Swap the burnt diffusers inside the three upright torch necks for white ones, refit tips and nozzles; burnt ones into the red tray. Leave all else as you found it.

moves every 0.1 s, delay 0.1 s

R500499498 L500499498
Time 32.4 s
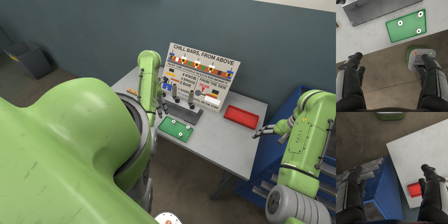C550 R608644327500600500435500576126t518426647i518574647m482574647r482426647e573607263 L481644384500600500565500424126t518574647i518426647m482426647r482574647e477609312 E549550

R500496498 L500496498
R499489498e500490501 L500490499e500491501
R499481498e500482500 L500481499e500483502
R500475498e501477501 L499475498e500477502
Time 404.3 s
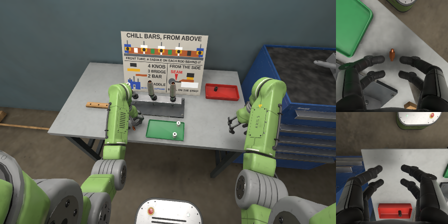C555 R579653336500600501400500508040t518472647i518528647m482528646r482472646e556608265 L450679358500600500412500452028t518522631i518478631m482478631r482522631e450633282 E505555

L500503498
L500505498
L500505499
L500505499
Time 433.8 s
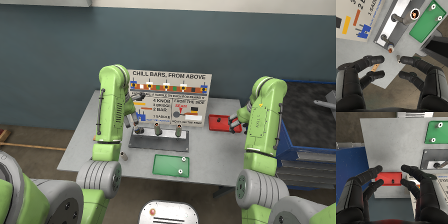C555 R579653337500600501400500508040t518472647i518528647m482528646r482472646e556608266 L455648347500600500543500410030t518523631i518477630m482477630r482523630e451613275 E505555

hold
hold
hold
hold
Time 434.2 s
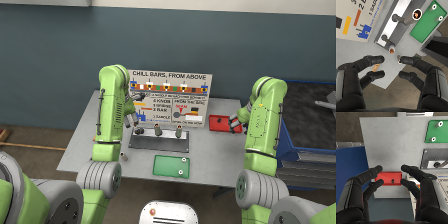C555 R579653336500600501400500508040t518472647i518528647m482528646r482472646e556608264 L455648346500600500543500410030t518523631i518477630m482477630r482523630e451613274 E505555

Lt500506506i500494506m500494506r500506506
Lt500519514i500478515m500479515r500522515
Lt500537516i500461516m500461516r500539516
Lt500538510i500458509m500458509r500542509
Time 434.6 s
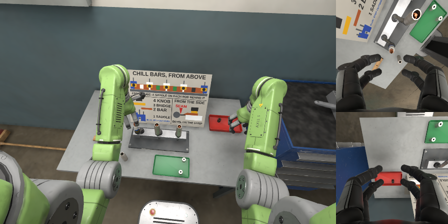C555 R579653336500600501400500508040t518472647i518528647m482528646r482472646e556608265 L455648347500600500543500410059t518537642i518463642m482463642r482537642e451613275 E505555

Lt500527502
Lt500515498i500487498m500487498r500514498
Lm500496499r500504499
hold
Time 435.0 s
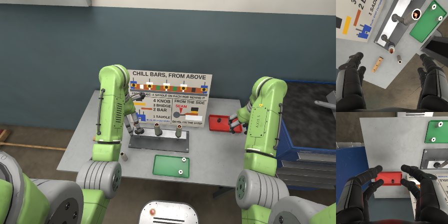C555 R579653336500600501400500508040t518472647i518528647m482528646r482472646e556608265 L455648347500600500543500410126t518572647i518427647m482427647r482573647e451613275 E505555

Lt500495500i500503500m500503500r500497500
L500501499t500488500i500509500m500509500r500491500
L500503499500499500500t500488500i500512500m500512500r500488500
L499505498500498500500t500491500i500511500m500511500r500489500
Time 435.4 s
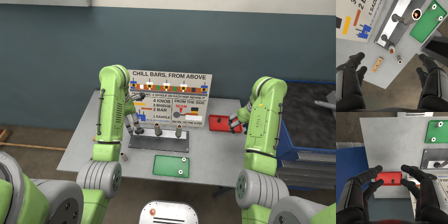C555 R579653336500600501400500508040t518472647i518528647m482528646r482472646e556607264 L455649347500600500543500410116t518565647i518433647m482433647r482567647e451613274 E505555

L498507498500498500500t500494500i500511500m500511500r500489500e500502498
L498507498500498500500t500495500i500512500m500511500r500489500e500501498
L498507498500498500500t500495500i500512500m500511500r500489500e500503498
L498508498501498500500t500494500i500512500m500511500r500489500e500504498
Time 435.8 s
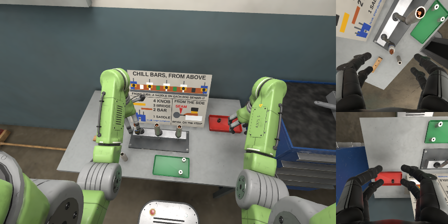C555 R579653336500600501400500508040t518472647i518528647m482528646r482472646e556608265 L454652346500600500546500411093t518556647i518448647m482447647r482553647e451615274 E505555

L499507499501498500500t500493500i500512500m500511500r500489500e500503498
L499505499500498500500t500492500i500512500m500511500r500488500
L499504499t500492500i500512500m500512500r500488500
L499505499t500491500i500512500m500512500r500488500
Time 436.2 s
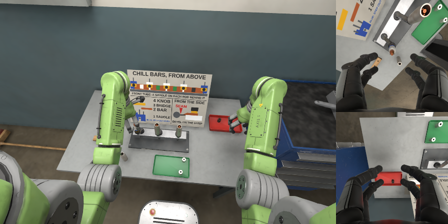C555 R579653336500600501400500508040t518472647i518528647m482528646r482472646e556607265 L454655346500600500548500412069t518547647i518462647m482460647r482539647e451616273 E505555

L500506499t500491500i500512500m500512500r500488500
L500507499t500490500i500512500m500512500r500488500
L500507499t500488500i500505500m500506500r500494500
L500508498t500488500i500504500m500506500r500495500
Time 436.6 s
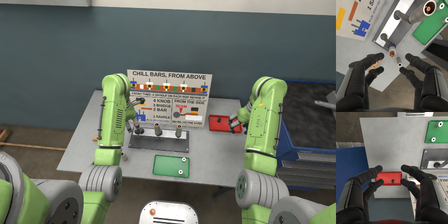C555 R579653336500600501400500508040t518472647i518528647m482528646r482472646e556607265 L454658346500600500548500412043t518535647i518476647m482474647r482525647e451617273 E505555

L500508499t500491500m500501500r500499500
L499508499t500497499i500508498m500509498r500492498
L499507499t500497500i500501500m500502500r500498500
L500505499t500497499i500502499m500503499r500497499
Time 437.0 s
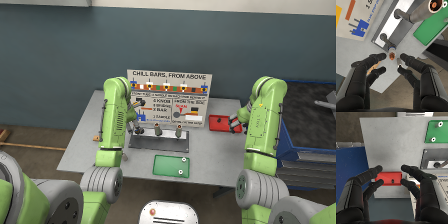C555 R579653336500600501400500508040t518472647i518528647m482528646r482472646e556607265 L454662346500600500548500412028t518525647i518481646m482480646r482520646e451620272 E505555

L500502499t500492498i500507498m500507498r500493498
Lt500499500i500499500m500499500r500501500
Lt500500501i500496501m500497501r500503501
hold
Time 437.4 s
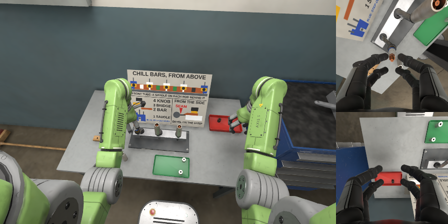C555 R579653336500600501400500508040t518472647i518528647m482528646r482472646e556607265 L454663346500600500548500412022t518520646i518483645m482483646r482517645e451621272 E505555

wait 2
L499499499m500499500r500501500
Lt500497500i500502500m500502500r500498500
L499499499t500495500i500504500m500504500r500496500
L499498499i500504500
Lt500497499i500503499m500504499r500497499
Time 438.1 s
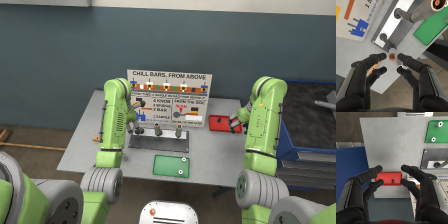C555 R579653336500600501400500508040t518472647i518528647m482528646r482472646e556607265 L453662346500600500548500412022t518518647i518481646m482481646r482519646e451621272 E505555

Lt500494498i500509497m500509497r500491497
Lt500497500i500504500m500503500r500496500
Lt500499501m500502501
Lt500502501i500496502m500501502r500499502
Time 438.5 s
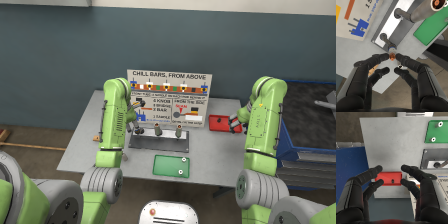C555 R579653336500600501400500508040t518472647i518528647m482528646r482472646e556607265 L453662346500600500548500412012t518514646i518486645m482488645r482512645e451621272 E505555

Lm500503501r500497501
Li500497500m500505500r500496500
Lm500506500r500495500
Lm500506500r500495500
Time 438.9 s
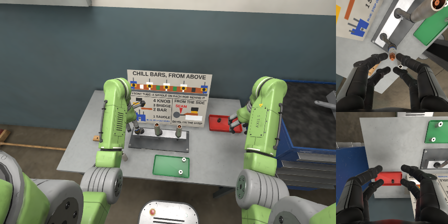C555 R579653336500600501400500508040t518472647i518528647m482528646r482472646e556607265 L453662346500600500548500412017t518516647i518483647m482491647r482510647e451621272 E505555

Lr500495500
Lt500494498i500506498m500505497r500495497
Lt500497499i500502500m500503499r500497499
Lt500497500i500504500
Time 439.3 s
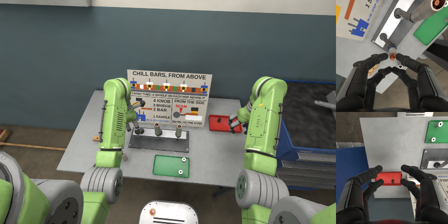C555 R579653336500600501400500508040t518472647i518528647m482528646r482472646e556607265 L453662346500600500548500412013t518514646i518485646m482494647r482507647e451621272 E505555

Lt500501500i500503501m500502500
hold
Lt500496499i500503499m500506498r500495498
L499500500500504500500t500492497i500508496m500512494r500489495
L499500500500509500500t500488496i500513494m500516492r500484492
L499499501500514500500i500513494m500516492r500484492
